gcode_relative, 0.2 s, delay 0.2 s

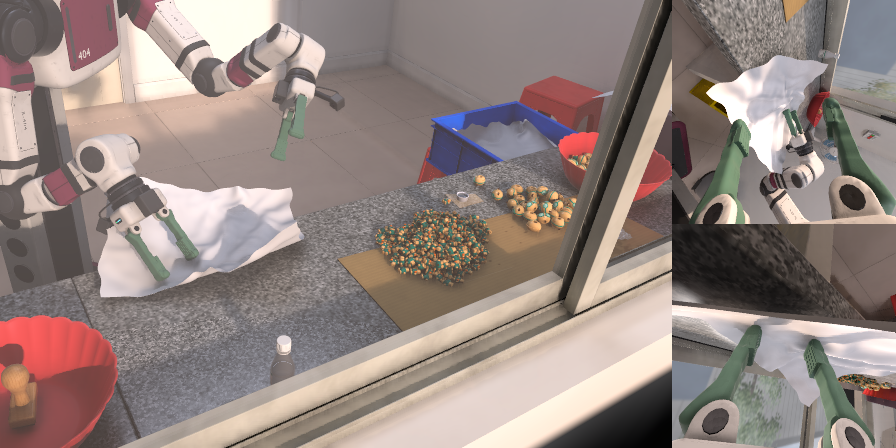R 436 -354 770, 66 -21 -72, 31 95 0, 55. L 548 -78 884, 9 -83 -55, 45 -46 77, 90. Camera 845 -1125 1433, -15 82 -56, 97 23 8

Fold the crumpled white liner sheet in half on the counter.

T1 G91 G1 X2.9 Y4.7 Z-0.1 A-0.1 B-0.3 C4.8 S55.0
